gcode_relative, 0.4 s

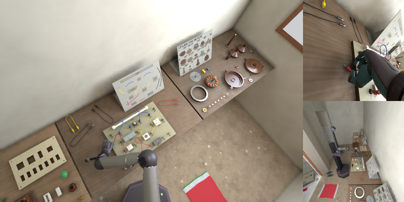R 583 155 22, -1 -16 -99, 97 -23 3, 10, tips 17 29 107, 18 65 108, 6 43 74, -10 40 66, -22 39 59. Base. Camera 355 14 1323, 35 -20 -91, -31 -95 9

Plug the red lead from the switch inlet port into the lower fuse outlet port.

G91 G1 X-0.4 Y-1.2 Z-1.4 A0.0 B0.0 C0.0 S9.8
